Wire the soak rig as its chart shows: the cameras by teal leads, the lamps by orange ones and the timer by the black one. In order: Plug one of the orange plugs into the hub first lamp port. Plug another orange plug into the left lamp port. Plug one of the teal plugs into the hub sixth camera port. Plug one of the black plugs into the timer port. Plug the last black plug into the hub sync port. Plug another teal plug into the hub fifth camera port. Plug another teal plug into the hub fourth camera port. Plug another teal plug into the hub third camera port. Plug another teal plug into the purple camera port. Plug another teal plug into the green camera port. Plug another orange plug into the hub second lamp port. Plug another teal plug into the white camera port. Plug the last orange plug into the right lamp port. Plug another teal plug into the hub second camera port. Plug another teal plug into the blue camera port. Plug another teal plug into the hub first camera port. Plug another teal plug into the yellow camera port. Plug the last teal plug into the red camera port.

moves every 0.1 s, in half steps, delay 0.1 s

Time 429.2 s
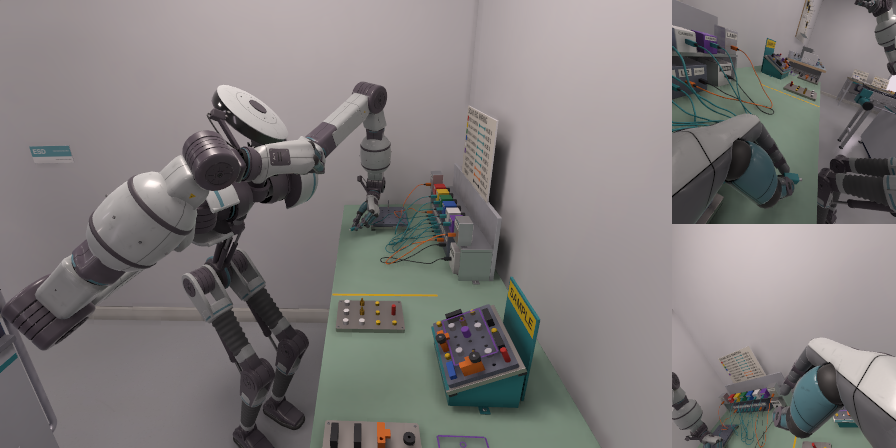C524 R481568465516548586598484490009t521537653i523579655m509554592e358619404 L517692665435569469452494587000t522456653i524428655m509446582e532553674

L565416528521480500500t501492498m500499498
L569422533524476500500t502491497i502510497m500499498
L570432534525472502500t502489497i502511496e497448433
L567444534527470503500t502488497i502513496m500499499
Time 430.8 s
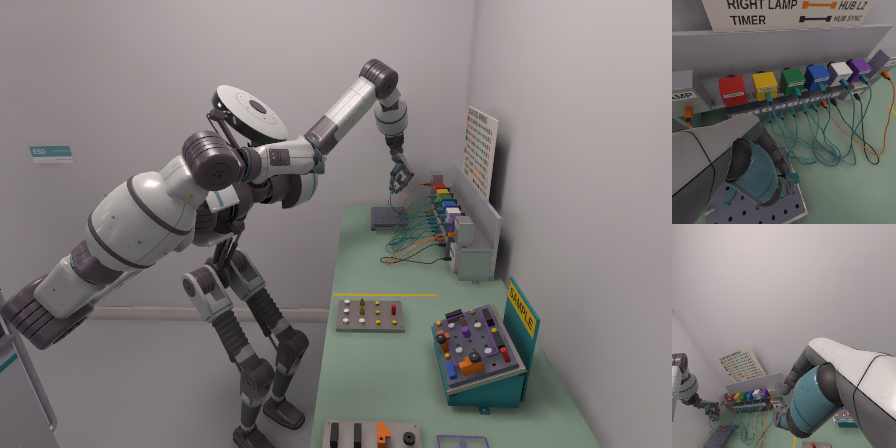C524 R481568465516548586598484490009t521537653i523579655m509554592e357619404 L563657688451575456414449509000t522456653i525428655m509444579e538533638

L523492520500460500500
L519492521500460497500t503486496i502514495
L516492518499460496500t503485496i502515495
L515492517498460494500t503486496i502514495
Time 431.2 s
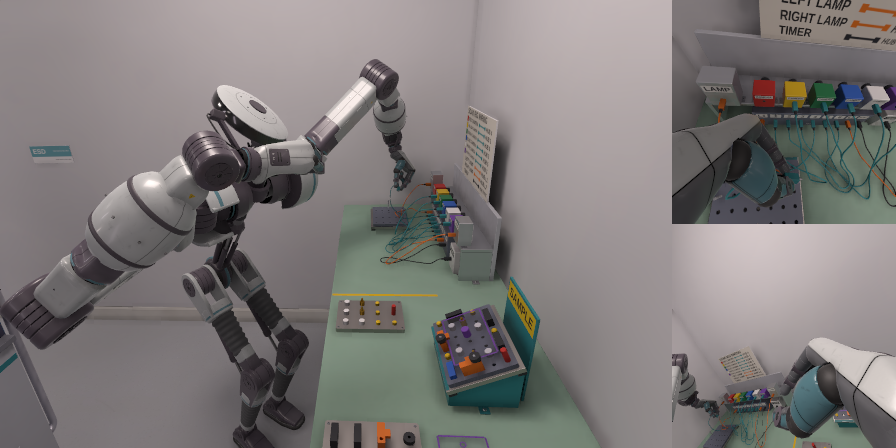C524 R481568465516548586598484490009t521537653i523579655m509554592e357619404 L568655692465575444415449485000t522456653i525428655m509444579e538533638

L510494515498460491500t502485495i502515495
L509494513499462490500t502489497i502511497e487488498
L508496512499462490500t502491497i501510497e488486495
L508496512499464490500t501493498i501508498e486486496
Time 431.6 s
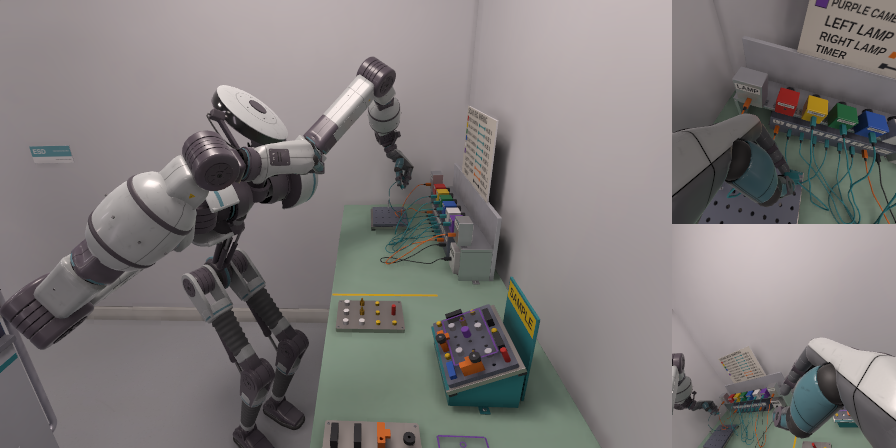C524 R481568465516548586598484490009t521537653i523579655m509554592e357619404 L572653695486575436420453463000t523456653i524428656m509444579e536531639

L505498509499472490500i501509497e481482503
L502500506500482494500t501493498e478482509
L500500503500486497500m500500501e450466531
L501500502500488497500i501508498e413452561
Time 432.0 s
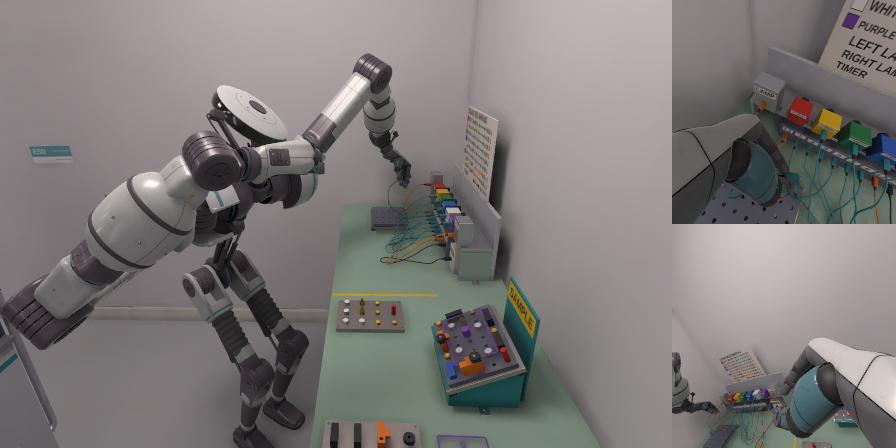C524 R481568465516548586598484490009t521537653i523579655m509554592e357619404 L573653697502576434425457449000t523456654i524428655m509444579e532528640

L500498503500488494500t501491498i501509498e392450577
L501496504500490494500t501490497i501510497e395460574
L501498504502488496500t502489497i502512496m500500499e395470574
L504498502502486496500t502487496i502513495e384478581
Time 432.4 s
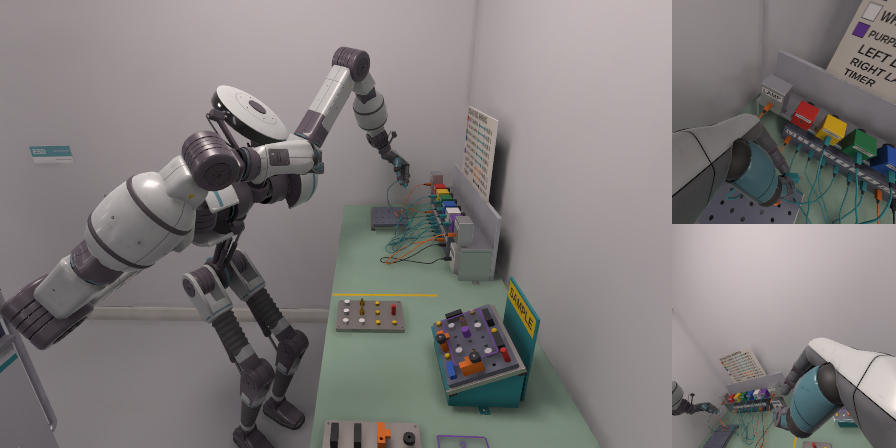C524 R480568465516548586598484490009t521537653i523579655m509554592e357619404 L574653697509575434429459443000t523456654i524428656m509444580e513520653

L503500503503484495500t502486496i503514495e380488584
L501498504502484493500t502485495i503515495e384500581
L500498503502484493500e393510575
L503500503502482493500t501486496i501514496e390522578
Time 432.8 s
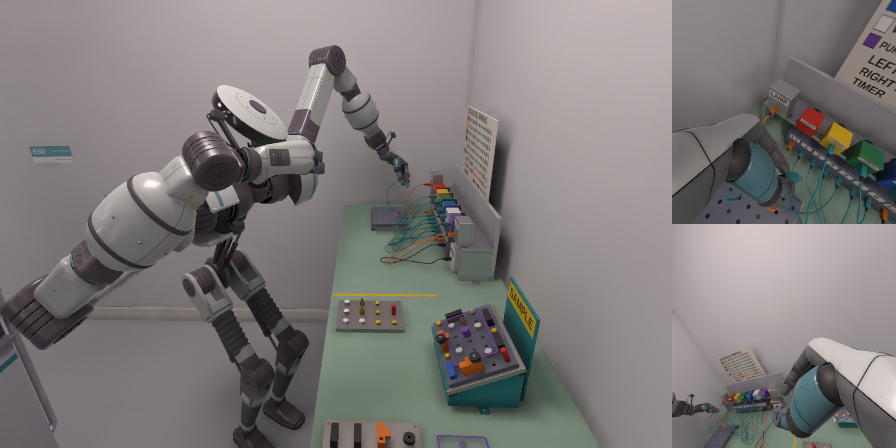C524 R481568465516548586598484490009t521537653i523579655m509554592e357619404 L575653698520575437434462435000t523456653i525428655m509444579e490517669

L504500502503480492500t501489497i501513496e389532579
L505502503503478492500t501491497i501511496e399538573
L503502503503478492500t502489497i502513496e421536556
L505502503503480492500t502487496i502514495e447528539
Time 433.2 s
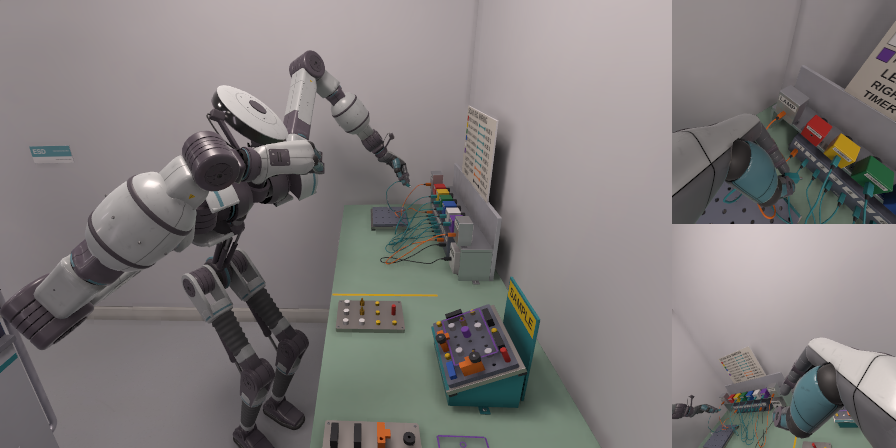C524 R481568465516548586598484490009t521537653i523579655m509554592e357619404 L576653699532574442442467426000t523456653i524428655m509444579e468523684

L506502500503482492500t501491497i501509497
L507500499503482492500t501492498i501508498
L506502500505478490500m500500501e475518520
L507504502506472489500e456540541
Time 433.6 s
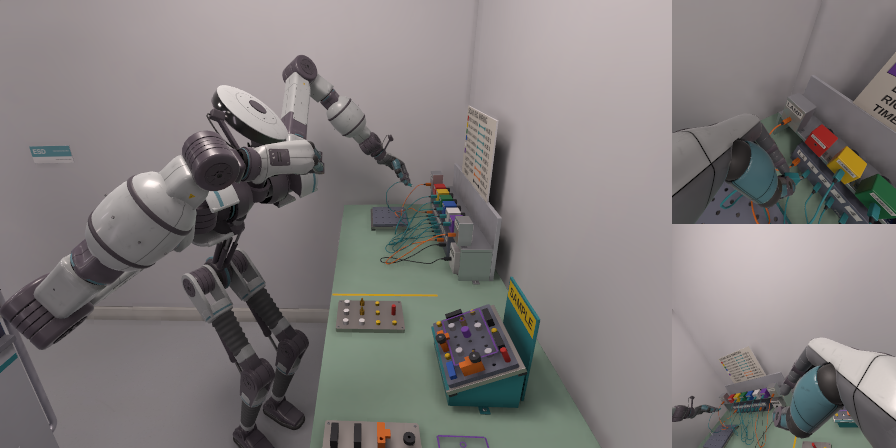C524 R481568465516548586598484490009t521537653i523579655m509554592e357619404 L578654699543573447449471419000t523456653i524428655m509444579e460528690

L508508501508466488500e443574566
L513512499509464486500e445600580
L520516498509464486500t501490497i502511496e471606576
L530520498511462488500t501489497i502512496m500500499e509594561
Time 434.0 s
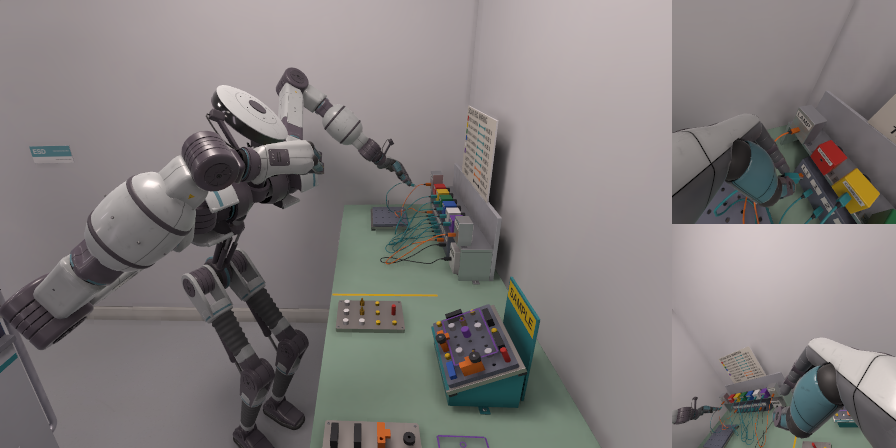C524 R481568465516548586598484490009t521537653i523579655m509554592e357619404 L581655700561571465469481407000t523456654i524428656m509444579e450540701

L537522494511464488500t501487496i502513495e542576545
L542522490511470491500t501486495i502514495e562560534
L542518493508478493500t502484495i503515495
L536516495503486497500
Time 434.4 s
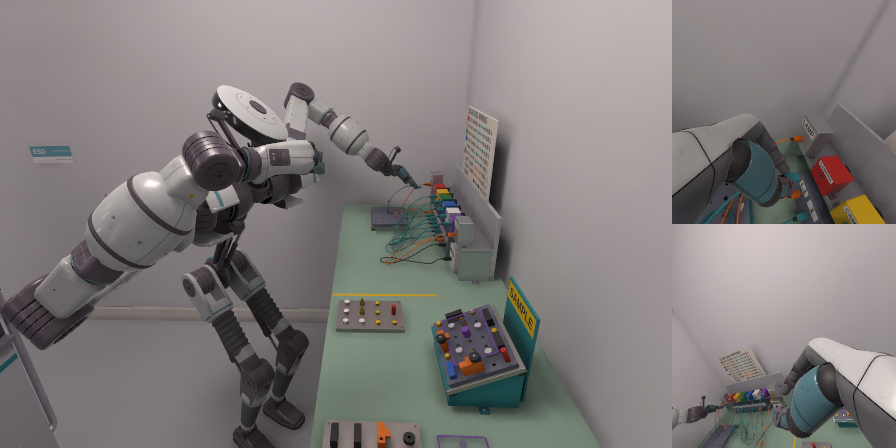C524 R481568465516548586598484490009t521537653i523579655m509554592e357619404 L588659700571568484489489401000t523456653i524428655m509444579e455556711

L524512497502492499500t501487497i502513496
L511506498t501492498i501510497
Lt501494498i501508497
Lt501493498m500500501
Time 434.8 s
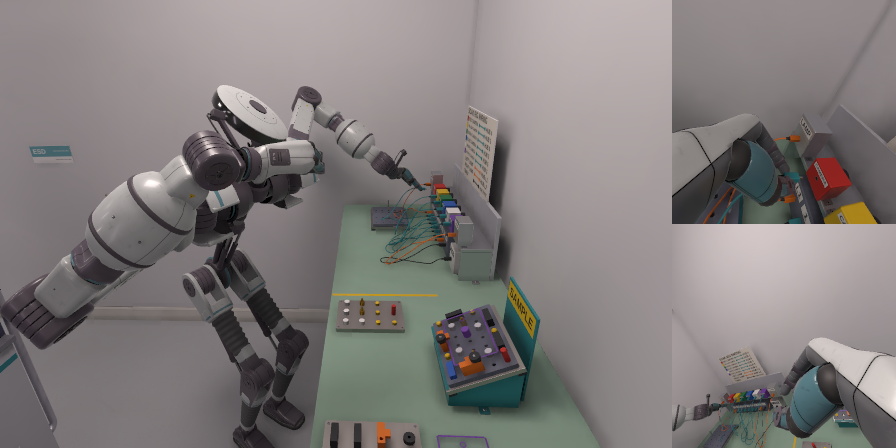C524 R481568465516548586598484490009t521537653i523579655m509554592e357619404 L592661700573568489494490401000t523456654i524428656m509444579e463560713

Li501508498
L500502500500498500500
L509502498500498497500
L519504494500496497500
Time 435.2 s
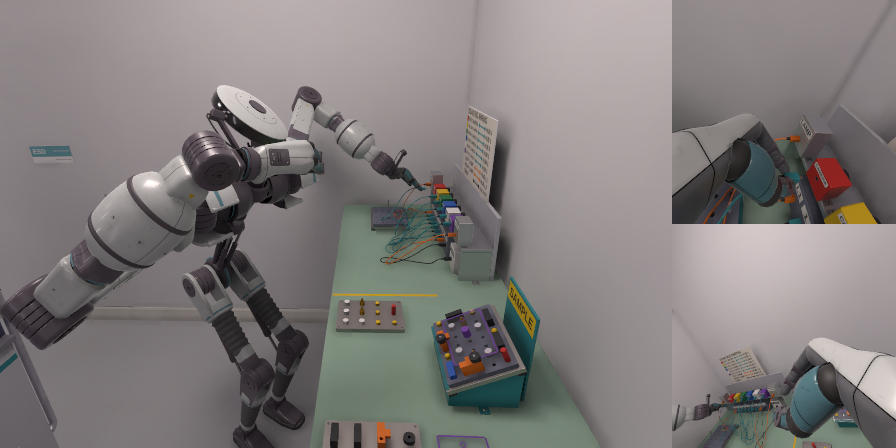C524 R481568465516548586598484490009t521537653i523579655m509554592e357619404 L592661700573568489495490401000t523456654i524428656m509444579e463560713

L526504493500496497500
L526504493500496497500
L523504493500496497500
L517502495
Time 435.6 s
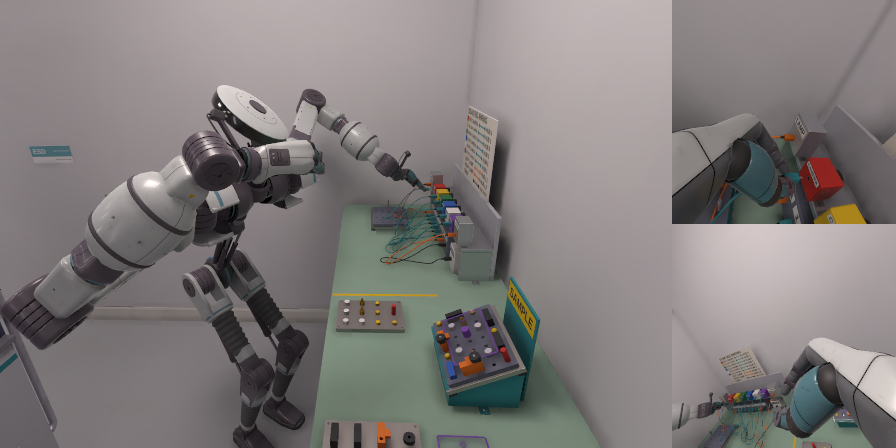C524 R481568465516548586598484490009t521537653i523579655m509554592e357619404 L597661699574566491497490401000t523457654i524428656m509444579e468563714

L511500498
hold
L500500500499500498500
hold
